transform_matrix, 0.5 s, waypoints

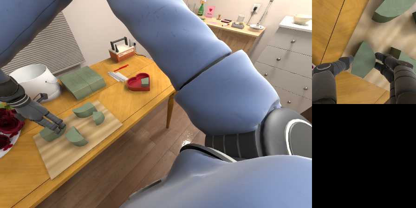R 673 173 822, 0 0 -100, -80 -60 0, 55, tips 0 -39 176, 15 39 178, -15 39 178. Camera 119 -49 1343, 53 -40 -75, -60 -80 0
matrix: 0.597 -0.803 -0.005 0.673 -0.803 -0.597 0.001 0.173 -0.004 0.004 -1.000 0.822; gripper: 0.055; thumb: 0.000 -0.039 0.176; index: 0.015 0.039 0.178; middle: -0.015 0.039 0.178

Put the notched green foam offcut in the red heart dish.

matrix: 0.597 -0.803 -0.005 0.673 -0.803 -0.597 0.001 0.173 -0.003 0.004 -1.000 0.872; gripper: 0.040; thumb: 0.000 -0.030 0.175; index: 0.015 0.031 0.176; middle: -0.015 0.030 0.177
